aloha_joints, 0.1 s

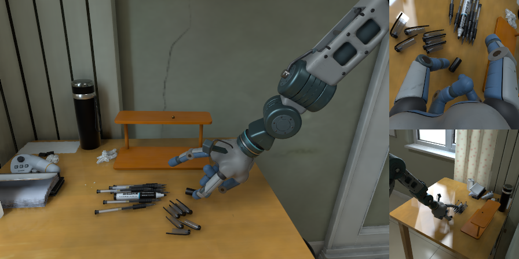R joints -3 -31 29 124 8 -9 102, 644 229 30, 56 21 -80, 34 -94 0, 34, tips 0 -27 157, 93 0 158, 0 27 158, 24 0 99. Torso joints 505. Camera 316 686 422, 57 -72 -39, -78 -63 3
[-0.047, -0.537, 0.506, 2.172, 0.140, -0.165, 1.783, 0.21, 0.000, -0.027, 0.157, 0.093, 0.000, 0.158, 0.000, 0.027, 0.158, 0.024, 0.000, 0.099, 0.505]

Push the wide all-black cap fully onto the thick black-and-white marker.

[-0.050, -0.531, 0.542, 2.152, 0.138, -0.183, 1.782, 0.21, 0.000, -0.027, 0.157, 0.093, 0.000, 0.158, 0.000, 0.027, 0.158, 0.024, 0.000, 0.099, 0.505]
